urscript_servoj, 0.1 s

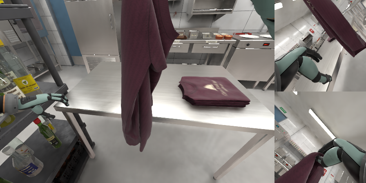R joints 128 28 -44 89 58 -123 101, 514 49 602, 89 -1 -46, 46 0 89, 0, tips 13 37 102, 17 49 105, 5 48 105. L joints 106 122 -105 119 164 -33 -57, 456 369 180, 32 -28 -91, -69 59 -42, 53, tips 13 -6 105, 18 -72 105, 4 -72 105. Torso joints 181. Base. Head 8 25. Camera 194 15 492, 79 13 -60, 14 -99 -3
servoj([2.2389, 0.4913, -0.7728, 1.5579, 1.0151, -2.1452, 1.7663]) # right
rq_move(255) # right
set_thumb([0.013, 0.037, 0.102]) # right
set_index([0.017, 0.049, 0.105]) # right
set_middle([0.005, 0.048, 0.105]) # right
servoj([1.8488, 2.1356, -1.8401, 2.0693, 2.8652, -0.5762, -0.9928]) # left
rq_move(88) # left
set_thumb([0.013, -0.006, 0.105]) # left
set_index([0.018, -0.072, 0.105]) # left
set_middle([0.004, -0.072, 0.105]) # left
set_torso([0.181])
set_base([0.000, 0.000, 0.0000])
set_head([0.1420, 0.4355])

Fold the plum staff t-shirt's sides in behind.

set_thumb([0.017, 0.063, 0.086]) # right
set_index([0.017, 0.027, 0.094]) # right
set_middle([0.004, 0.037, 0.099]) # right
rq_move(87) # left
set_thumb([0.013, -0.007, 0.105]) # left
set_index([0.018, -0.071, 0.105]) # left
set_head([0.1409, 0.4357])
